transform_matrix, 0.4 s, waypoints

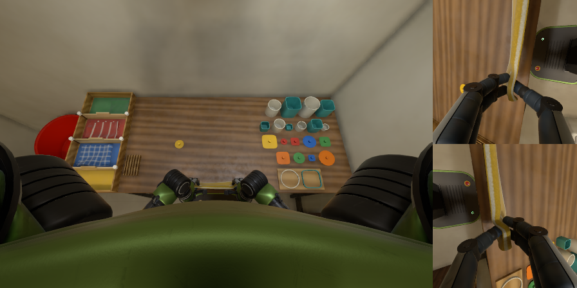R 204 -95 144, 40 17 -90, 91 0 41, 0, tips 0 -8 147, 12 5 149, -12 5 148. L 207 101 145, 40 -18 -90, -91 0 -41, 0, tips 0 16 144, 12 0 146, -12 -1 146. Base. Head 0 69. Camera 86 0 1001, 36 0 -93, 0 -100 0
right matrix: -0.068 0.913 0.402 0.204 0.985 -0.002 0.171 -0.095 0.157 0.408 -0.899 0.144; gripper: 0.000; thumb: 0.000 -0.008 0.147; index: 0.012 0.005 0.149; middle: -0.012 0.005 0.148
left matrix: -0.076 -0.913 0.401 0.207 -0.984 0.005 -0.176 0.101 0.159 -0.408 -0.899 0.145; gripper: 0.000; thumb: 0.000 0.016 0.144; index: 0.012 0.000 0.146; middle: -0.012 -0.001 0.146
base: 0.000 0.000 0.000
head: 0.000 1.200

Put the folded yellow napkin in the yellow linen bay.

right matrix: -0.068 0.912 0.403 0.204 0.985 -0.002 0.171 -0.095 0.157 0.409 -0.899 0.156; gripper: 0.001; thumb: 0.000 0.001 0.143; index: 0.012 -0.004 0.145; middle: -0.012 -0.002 0.145
left matrix: -0.076 -0.912 0.402 0.207 -0.985 0.005 -0.175 0.101 0.157 -0.409 -0.899 0.157; thumb: 0.000 0.008 0.141; index: 0.012 0.007 0.143; middle: -0.012 0.006 0.143
head: 0.000 1.199
